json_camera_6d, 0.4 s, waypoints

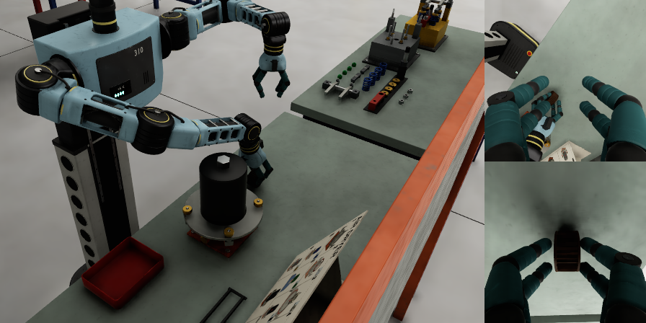R 43 44 1440, 15 64 76, -77 -41 50, 34, tips 18 -24 131, 19 26 131, -19 26 131, -19 -26 131. L 91 -230 1448, -4 80 60, 99 -3 10, 40, tips 19 28 131, 19 -28 131, -19 -28 131, -19 28 131. Base. Camera 953, 3 -79 -61
{"right": {"position": [0.043, 0.044, 1.440], "rotation": [-0.627, 0.651, -0.428, -0.765, -0.410, 0.497], "gripper": 0.034, "thumb": [0.018, -0.024, 0.131], "index": [0.019, 0.026, 0.131], "middle": [-0.019, 0.026, 0.131], "ring": [-0.019, -0.026, 0.131]}, "left": {"position": [0.091, -0.230, 1.448], "rotation": [-0.098, -0.602, 0.793, 0.994, -0.031, 0.100], "gripper": 0.040, "thumb": [0.019, 0.028, 0.131], "index": [0.019, -0.028, 0.131], "middle": [-0.019, -0.028, 0.131], "ring": [-0.019, 0.028, 0.131]}, "base": [0.000, 0.000, 0.000]}

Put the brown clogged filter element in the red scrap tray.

{"right": {"position": [0.043, 0.044, 1.440], "rotation": [-0.627, 0.651, -0.428, -0.765, -0.409, 0.497], "gripper": 0.011, "thumb": [0.018, -0.012, 0.129], "index": [0.019, 0.010, 0.128], "middle": [-0.019, 0.010, 0.127], "ring": [-0.019, -0.011, 0.128]}, "left": {"position": [0.091, -0.230, 1.448], "rotation": [-0.098, -0.602, 0.793, 0.994, -0.031, 0.100], "gripper": 0.040, "thumb": [0.019, 0.028, 0.131], "index": [0.019, -0.028, 0.131], "middle": [-0.019, -0.028, 0.131], "ring": [-0.019, 0.028, 0.131]}, "base": [0.000, 0.000, 0.000]}
